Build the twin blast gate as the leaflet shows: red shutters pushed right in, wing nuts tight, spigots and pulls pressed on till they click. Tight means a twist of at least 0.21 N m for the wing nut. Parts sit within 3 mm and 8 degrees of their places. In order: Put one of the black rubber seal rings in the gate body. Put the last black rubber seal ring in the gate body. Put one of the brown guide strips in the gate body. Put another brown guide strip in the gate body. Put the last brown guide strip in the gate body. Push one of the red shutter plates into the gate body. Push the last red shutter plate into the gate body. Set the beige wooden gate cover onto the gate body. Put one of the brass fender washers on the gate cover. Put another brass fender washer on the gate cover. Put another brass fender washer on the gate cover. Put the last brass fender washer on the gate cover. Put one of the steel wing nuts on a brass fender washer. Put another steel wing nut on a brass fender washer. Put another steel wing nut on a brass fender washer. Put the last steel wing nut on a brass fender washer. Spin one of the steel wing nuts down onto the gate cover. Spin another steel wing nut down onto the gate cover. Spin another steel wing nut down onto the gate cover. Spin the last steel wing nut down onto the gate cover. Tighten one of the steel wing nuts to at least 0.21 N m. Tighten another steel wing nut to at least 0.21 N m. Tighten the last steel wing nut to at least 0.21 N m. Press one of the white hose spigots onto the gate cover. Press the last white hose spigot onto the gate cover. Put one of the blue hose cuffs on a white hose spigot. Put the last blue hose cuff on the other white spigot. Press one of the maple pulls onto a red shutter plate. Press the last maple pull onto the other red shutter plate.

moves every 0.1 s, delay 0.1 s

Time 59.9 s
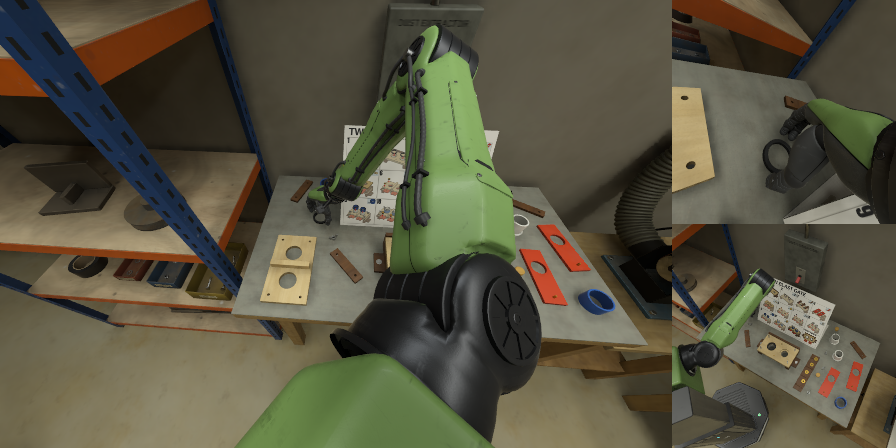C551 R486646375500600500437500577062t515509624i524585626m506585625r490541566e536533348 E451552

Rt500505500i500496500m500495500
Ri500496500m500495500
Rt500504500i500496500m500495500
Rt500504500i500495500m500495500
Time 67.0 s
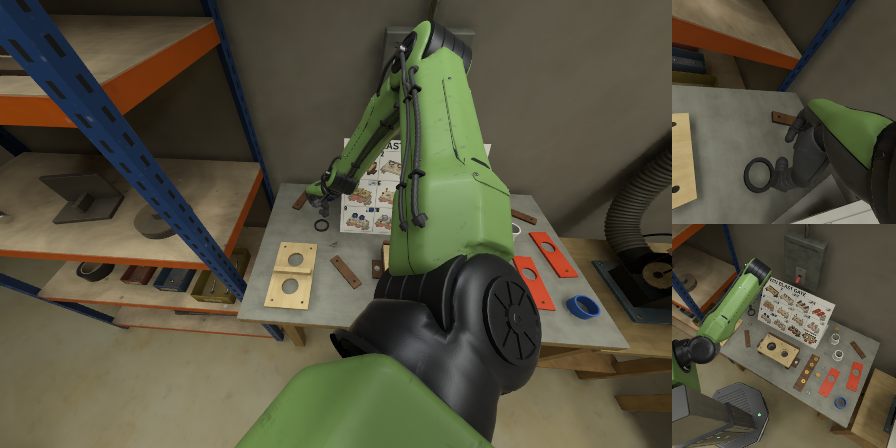C551 R483644379500600500437500577014t517526606i517567608m506544574r490540566e533532349 E451552

Rt500499500i500499500m500499500r500500501
Rt500503500m500500501r500500501
Rt501504500m500500501r500500501
Rt500501500i500499500
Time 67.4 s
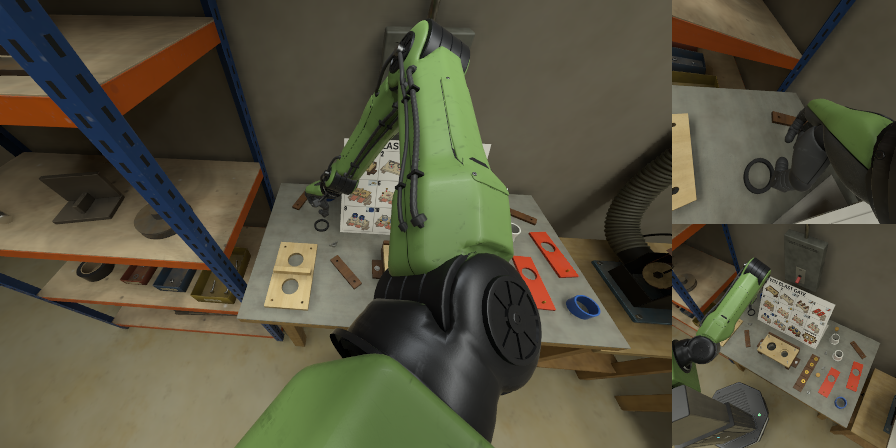C551 R483644379500600500437500577014t517526606i517566608m506543574r490540566e532532349 E451552

R502501496t501502499i501496499m500500498r500500498
R506504490t500504500i500497500m499500500r500501500
R509505487t500503500i499500500m500500501r500500501
R510506486500501500500t500502500i500498500m500500501r500500501
R510506485t500502500i500499500
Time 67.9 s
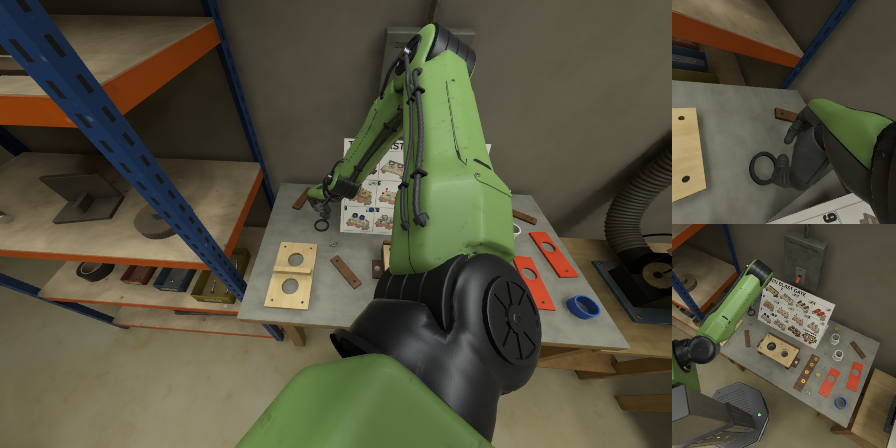C551 R485645376500600500437500577009t517529606i518564608m506543574r490540566e536533348 E451552

R510506484t500500499i500498499r500500499
R507503489t501503499i501496498m500500497r500500497
R504501495t500500501i500500501m500500501r501500500
Rt500500501i500501501m500500501r500500501
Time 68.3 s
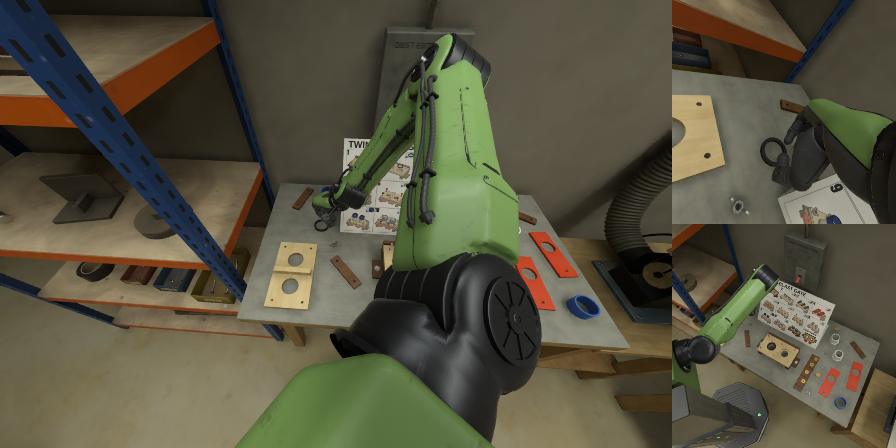C551 R489647370500600500438500578007t517531605i518562607m506543573r490540565e542536348 E451552

hold
R499500500
hold
R500501500
